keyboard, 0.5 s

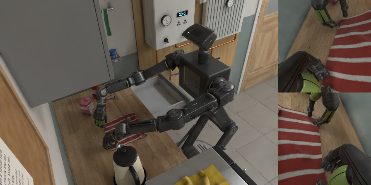R -332 1062 1014, 1 100 6, -20 6 -98, 25, tips 15 27 124, 21 66 125, 4 67 125, -13 67 122, -27 69 110. L -261 1076 841, 2 100 -1, 90 -2 -43, 17, tips 15 -31 124, 21 -63 126, 4 -63 126, -12 -62 121, -28 -64 109. Base. Camera 2002, -6 62 78, 100 9 0

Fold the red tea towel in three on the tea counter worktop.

R> d1 f12 w4 k4 j1 x1 L> i1 j1 x3 thumb -1 5 1 index 0 -1 0 middle 0 1 0 ring 0 -3 0 little 1 -3 0
